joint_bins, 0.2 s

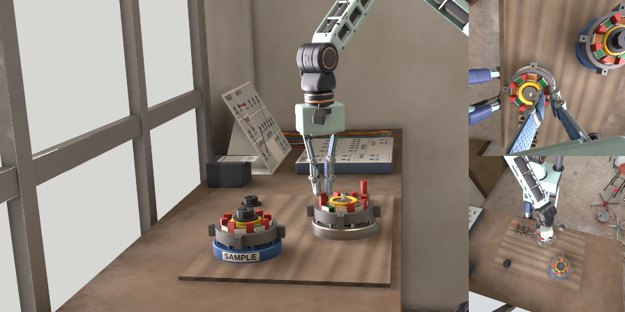R joints 11 43 47 106 -40 50 -57, 468 195 116, -1 0 -100, 92 38 -1, 13. Torso joints 380. Base. Camera 272 1652 495, 26 -95 -20, -97 -25 -6

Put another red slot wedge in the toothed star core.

126 131 125 129 125 124 130 0 128 128 128 128
